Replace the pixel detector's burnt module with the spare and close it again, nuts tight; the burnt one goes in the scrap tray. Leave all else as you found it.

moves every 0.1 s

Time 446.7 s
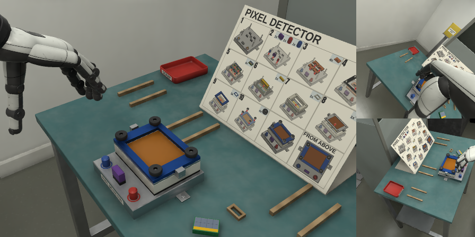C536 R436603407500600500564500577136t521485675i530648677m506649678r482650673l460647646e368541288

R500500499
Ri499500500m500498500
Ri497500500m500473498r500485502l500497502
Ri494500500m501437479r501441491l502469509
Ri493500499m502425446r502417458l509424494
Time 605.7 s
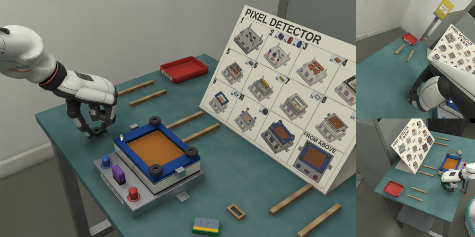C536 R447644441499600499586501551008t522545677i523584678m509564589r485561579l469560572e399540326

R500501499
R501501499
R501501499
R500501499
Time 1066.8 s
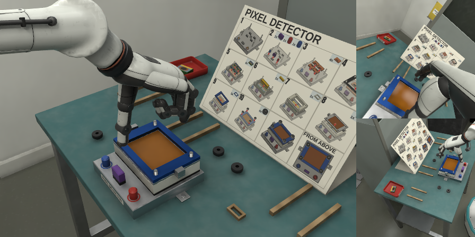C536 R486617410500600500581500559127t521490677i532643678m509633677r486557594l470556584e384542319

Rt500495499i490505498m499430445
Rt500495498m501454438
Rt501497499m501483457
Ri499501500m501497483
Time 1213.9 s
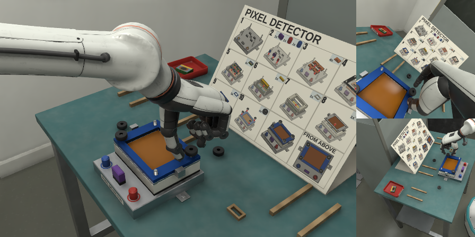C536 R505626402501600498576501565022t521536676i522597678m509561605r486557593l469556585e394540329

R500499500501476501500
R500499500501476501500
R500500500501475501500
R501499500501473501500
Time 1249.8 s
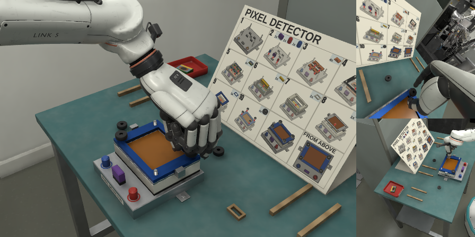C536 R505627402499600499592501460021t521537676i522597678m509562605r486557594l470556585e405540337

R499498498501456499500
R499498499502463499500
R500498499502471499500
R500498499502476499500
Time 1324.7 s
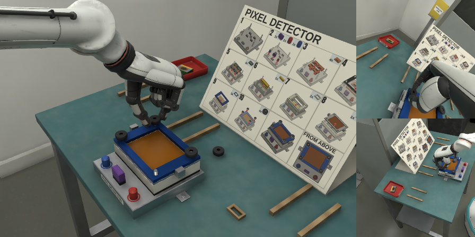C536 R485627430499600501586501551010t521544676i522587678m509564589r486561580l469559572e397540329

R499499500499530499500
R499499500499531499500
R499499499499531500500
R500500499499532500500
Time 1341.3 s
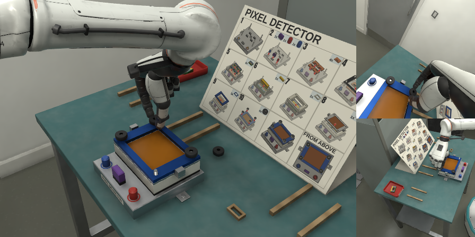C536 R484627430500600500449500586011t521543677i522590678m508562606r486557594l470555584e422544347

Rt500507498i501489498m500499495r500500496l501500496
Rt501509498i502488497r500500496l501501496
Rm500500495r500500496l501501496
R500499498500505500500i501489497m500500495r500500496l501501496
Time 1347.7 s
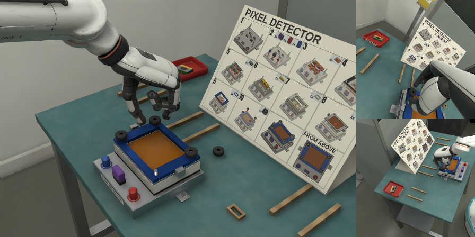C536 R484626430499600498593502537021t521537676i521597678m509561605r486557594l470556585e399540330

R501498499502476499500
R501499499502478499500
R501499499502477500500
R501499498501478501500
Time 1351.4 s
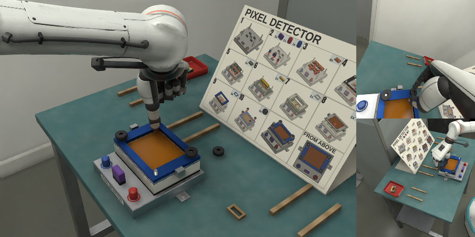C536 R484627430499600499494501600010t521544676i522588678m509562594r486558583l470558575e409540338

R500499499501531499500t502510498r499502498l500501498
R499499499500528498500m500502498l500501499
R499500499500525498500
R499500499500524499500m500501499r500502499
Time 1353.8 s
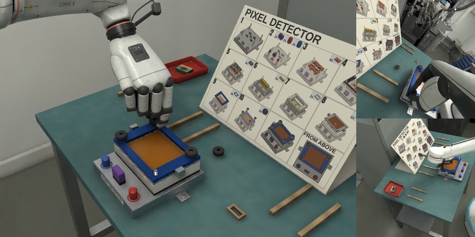C536 R485627430500600502551501414010t521544676i522588678m509564589r486561580l469559572e416547364

R500500499499524501500
R500500499500516501500
R500500499500508501500
Ri501490498
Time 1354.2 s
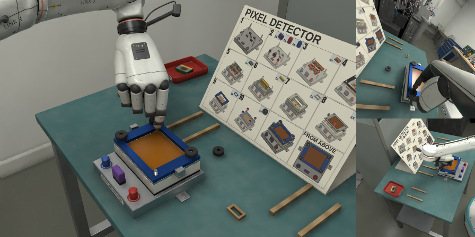C536 R485627430500600501527501404011t521544676i522588678m509564589r486561580l469559572e421551370

Rt501506499i501494499
Rt501505499i501495499m500499502r500499501l501499501
Rt501506499i501493498m500499503r500499502l501499502
Rt501507499
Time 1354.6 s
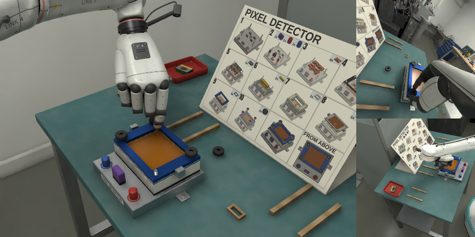C536 R485627430500600501527501404011t521544676i522588679m509563591r486560581l469559573e421551370

Rt501508498i501492498m499500500r499500500l500501500
Rt501509498i501491498m500501499r499501498l500501499
Rt501506498i501494498r500500499l500500499
Rt500501500i500499500m500500501r501500500l501499500
Rt500499500i500501500m500499501r501500501l501499501
Rt500498500i500501500r500500501
Rt500498500i500502500
Rt500497500i499502500
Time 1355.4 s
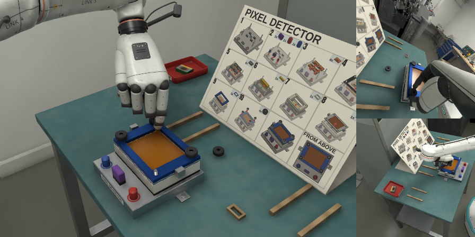C536 R485628430499600501527501404014t521541677i522591679m509563591r486560582l469558574e421551370

Rt500494500i499507500m500500503r500499503l500499502
Rr499500505
Rm500496506r499500505l501498507
Rm500497507r499501505
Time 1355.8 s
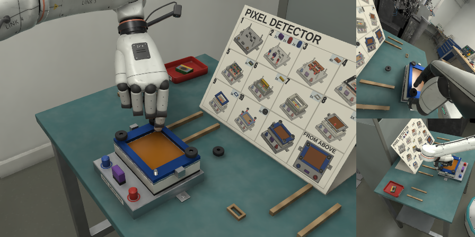C536 R485628430499600501527501404021t521536677i521597679m510560597r485560587l470556579e421551370

R500498499500498500500t501500500r500500503l500500504
R499496499500492500500i500499499m499500503r500500503l500500503
R498495498500484500500m499500503r500499502
R499495498500469499500m500501503l501500502
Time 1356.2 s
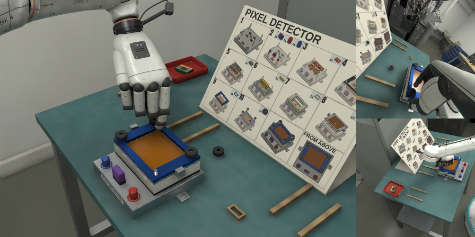C536 R485627430499600500545501411021t521536677i522597678m509559602r485560591l469556583e419549368

R500497498501456499500r500499501l501500502
R499498499501451500500m500501502r500499501
R500498499501451499500m499501502r500499501
R500498499501452499500m499501502r500499501
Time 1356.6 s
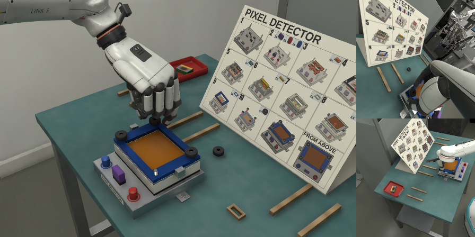C536 R485626430498600499593501464021t521536677i522597678m509561604r485558592l470556585e409542349

R499498498501452499500m500501501r500499501
R499498498502455499500m500501501r500499501
R500498499503461499500
R500499499502464500500
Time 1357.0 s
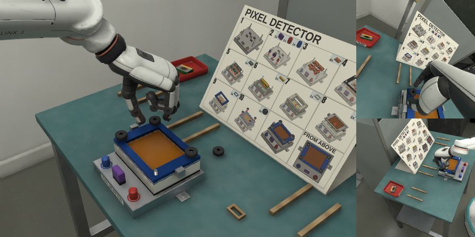C536 R484626430499600499598501522022t521536677i522597678m509561605r485557593l470556585e400540333

R500498499502470500500
R501498499502476499500
R501498498502478499500
R501499499502478500500
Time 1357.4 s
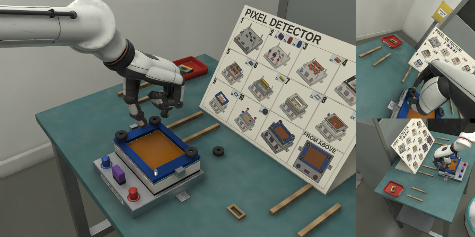C536 R484626430500600499578501563022t521536677i522597678m509561605r485557594l470556585e397540328

R501499499501478500500
R502499499501478500500
R501499499501478501500
R500499499501478501500
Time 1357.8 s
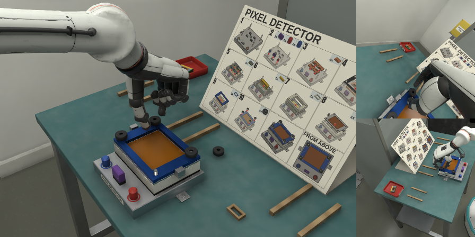C536 R484626430500600499552501585022t521536677i522597678m509561605r485557594l470556585e398540330

R500499499501478501500
R501500499501476501500
R501500500501474501500
R501499500501473501500
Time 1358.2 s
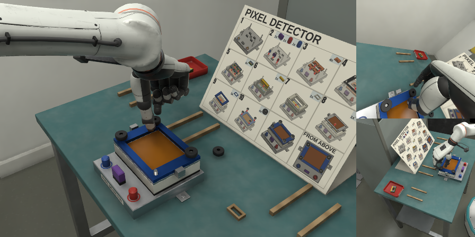C536 R484626430501600499517500599022t521536677i522597678m509561605r485557594l470556585e403540334

R500499499501471501500
R500500499500467501500
R501500500500463501500
R501501500500466502500
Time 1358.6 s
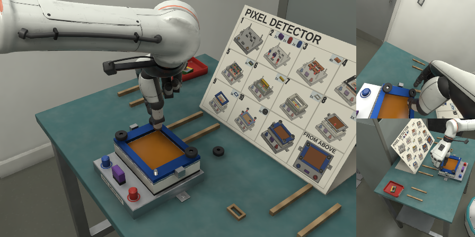C536 R484626430502600501466500594022t521536677i522597678m509561605r485557594l470556585e414541342

R501503499499475502500
R501503499499485502500
hold
hold
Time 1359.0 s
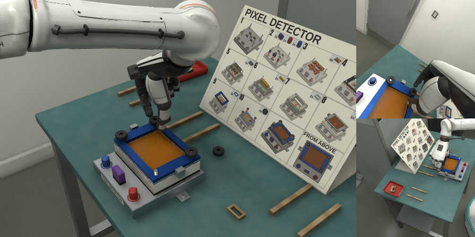C536 R485627430501600500449500586022t521536677i522597678m509561605r485557594l470556585e422544347

Ri500501500
Rt500505500i500496500
Ri500496500
Rt500505500
Rt500504500i500496500
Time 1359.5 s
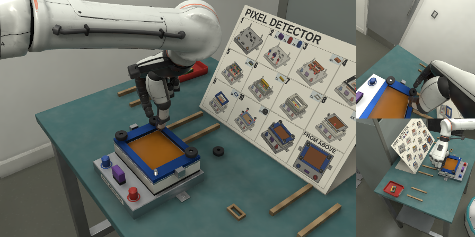C536 R484627430500600500449500586015t522541677i522594678m509561605r485557594l470556585e422544347

Rt500504500
Rt500504500i500496500
Rt500504500i500496500
Rt500504500i500496500
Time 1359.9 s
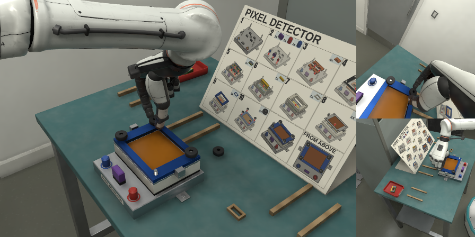C536 R484627430500600500449500586009t522545677i522590678m509562605r485557594l470556585e422544347

Rt500501499i500498499
Rt500505498i500495498m500500498r500500498l500500498
Rt501509497i501491497m500499495r500500496l501500496
Rm500500495r500500496
R499499499500504500500m500500495r500500496l501501496
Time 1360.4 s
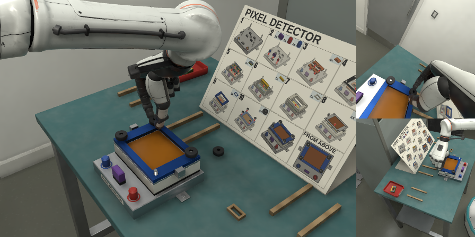C536 R484627430500600500450500587008t522546676i522589678m509562601r486557589l470556581e422544347

R499499499500511500500m500500495r500501496l501501496
R499499499500519500500m500500496r500501496
R499499499500526500500m500500496r500501496l500500497
R499499499501531499500m500500496r500501496l500500497
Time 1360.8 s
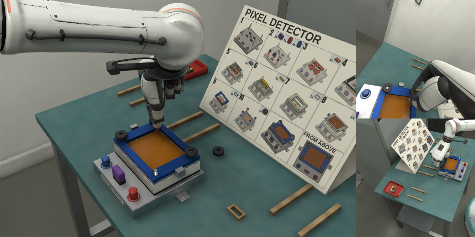C536 R484627430499600499474501597008t521546676i522589677m509562596r486558585l470557577e416542343

R499499499501532499500m500500496r500501496l500501497
R499499499500532499500t501509498m500500496r500501497l500501497
R499499499500531499500
R499499499501528498500m500502498r500502498l500501498
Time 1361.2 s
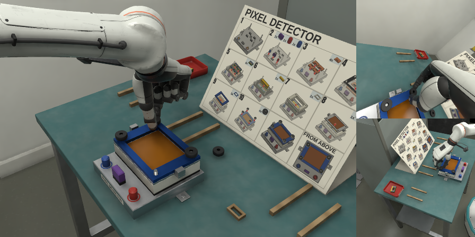C536 R484627430498600499522501598008t521546676i522589677m509562591r486559581l470558573e404540335

R499499499500526498500
R499500500500525499500
R499500500500523499500
R499499500500522499500
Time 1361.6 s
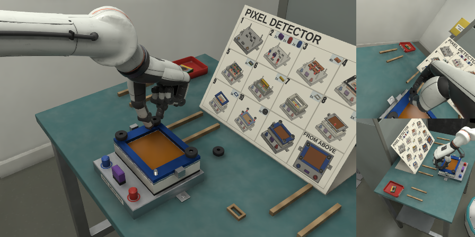C536 R484627430498600500560501580008t521547676i522589677m509564590r486560580l469559572e398540330

R499500500500522499500
R499500500499522499500
R500500500499522499500
R500500500499523499500
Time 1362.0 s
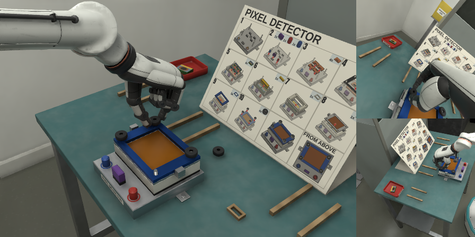C536 R484627430499600501583501555008t521547676i522589678m509564590r486560580l469559572e397540328

R500500500499526499500
R500499500499529499500
R500499499499531500500
R500500500499532500500
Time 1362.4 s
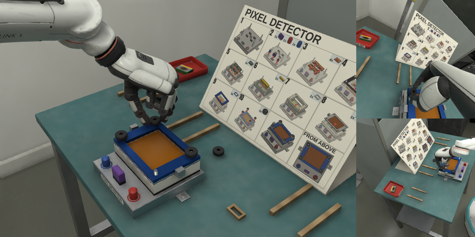C536 R484627430499600501599501514008t521547676i522589678m509564590r486560580l469559572e400540332

R501500500499532500500
R501499500498532500500
R501500499498532500500
R500500499499532500500
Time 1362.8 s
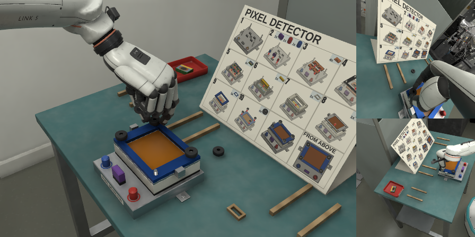C536 R484627430500600502594501467008t521546676i522589677m509564590r486560580l469559572e406541343

R501500499499532500500t503509498m500500499r499501499l500501500
R501500499498532501500
R501500500498532501500
R502500500499532501500
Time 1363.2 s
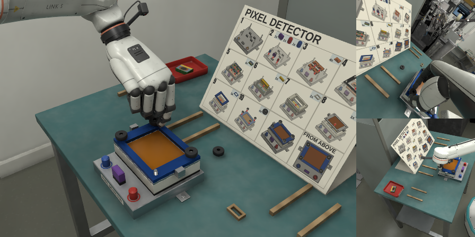C536 R485627430500600501572501431009t522546676i522589677m509564589r485561579l469560572e412544357

R502500499499532501500
R501500499499531501500
R501501499499525500500
R501501499499518500500
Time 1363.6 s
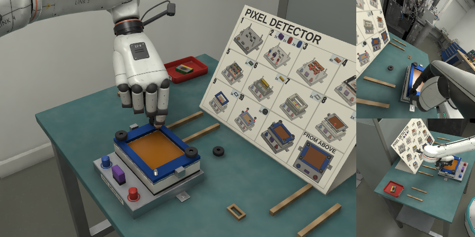C536 R485627430500600501535501406009t522546677i522589677m509564589r485561579l469560572e419550368

R501501499500510501500
hold
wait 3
R500499499
hold
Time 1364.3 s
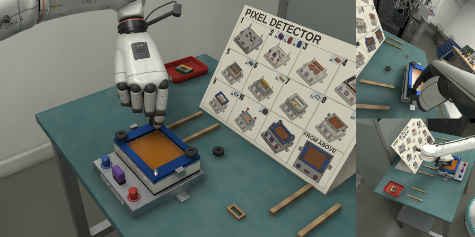C536 R485627430499600501527501404008t522546676i522589677m509564589r485561579l469560572e421551370

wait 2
Rt501505499i500495499
Rt500501500i500499500
Rt500499500i500501500
Rt500499500i500501500
Rt500498500i500502500
Rt500497500i500503500
Rt500492500i500506500m500498504r500498503l501498503
Rm500499506r500498505l500498505
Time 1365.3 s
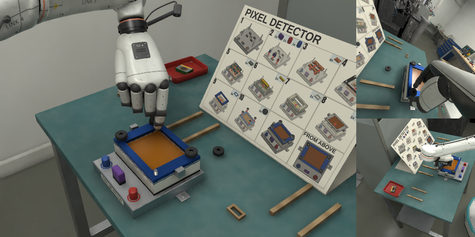C536 R485627430499600501527501404016t521541677i522594678m509563590r486560580l469559573e421551371

Ri499502500m500499508r501496507l501497508
Rm500500509r500498508l501499505
R500498499500497500500m500500503r500499506l500501504
R499496499500491500500m500500503r500501505l500500502
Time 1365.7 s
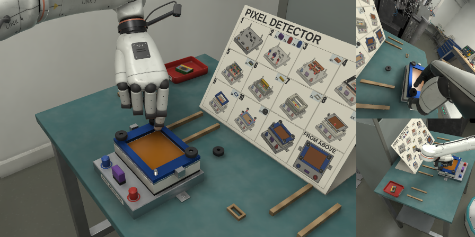C536 R485627430499600501529501404021t521537677i521597678m509562599r486557590l469557580e421551370

R498495498500483500500m499500503r500500503l500500502
R499497498500468499500r500500503
R500498498500455499500m500500503l501499502
R499498499501450500500m500500503
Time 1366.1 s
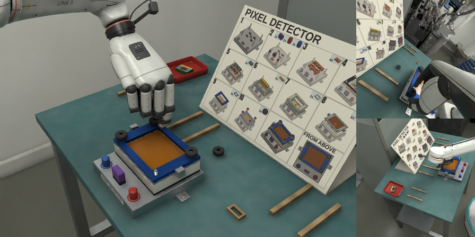C536 R485627430499600500569501427021t521536677i521597678m509561602r486557594l469557583e414545359

R500497499501449500500m500500503
R500497499502449499500m500501502l500499501
R499498498502452499500
R499498498502457499500
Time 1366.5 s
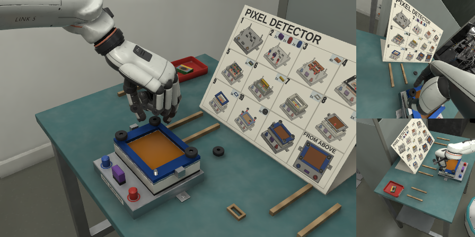C536 R485626431498600499599502486021t521536677i521597678m509561605r486557594l469555584e404540339

R500498498502462499500
R500498498502466499500
R500498498502471499500
R501499498502476500500
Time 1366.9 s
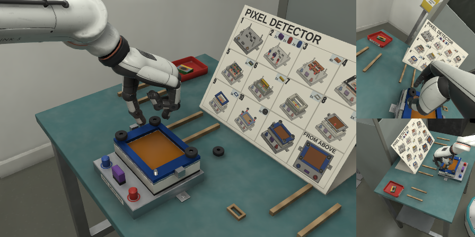C536 R484626430499600498591501542021t521536677i521597678m509562605r486557594l469555585e398540329

R501499498502477500500
R501499499502478500500
R501499499501478500500
R501500499501478500500
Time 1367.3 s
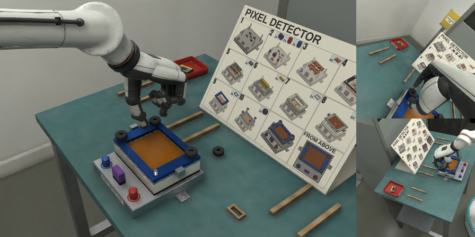C536 R484626430500600499567501574021t521536677i521597678m509562605r486557594l469555585e397540328

R501500498501479501500
R501499498501478501500
R501499499501477501500
R500500500501476501500
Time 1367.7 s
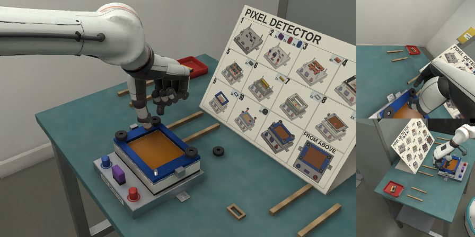C536 R484626430501600499539501592021t521536677i521597678m509562605r486557594l469555585e400540332

R500500500501474501500
R501499500501473501500
R501499499500470501500
R500500499500466501500
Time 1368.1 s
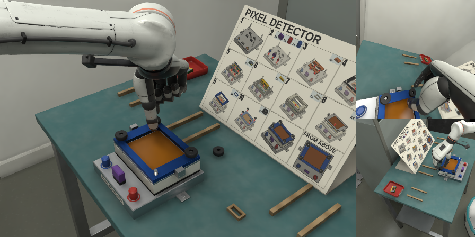C536 R484626430501600500504500600021t521536677i521597678m509562605r486557594l469555585e408540338

R501500500500463502500
R501502500500469502500
R500504500500477502500
R499503499499487502500
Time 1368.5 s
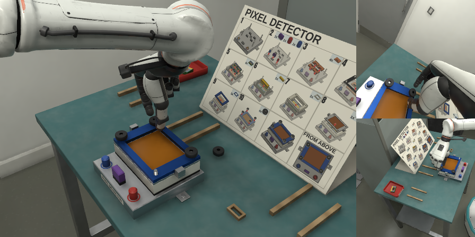C536 R484627430502600501456500590021t521536677i521597678m509562605r486557594l469555585e420543346

R500501499
hold
Rt500502500i500499500
Rt500506500i500496500
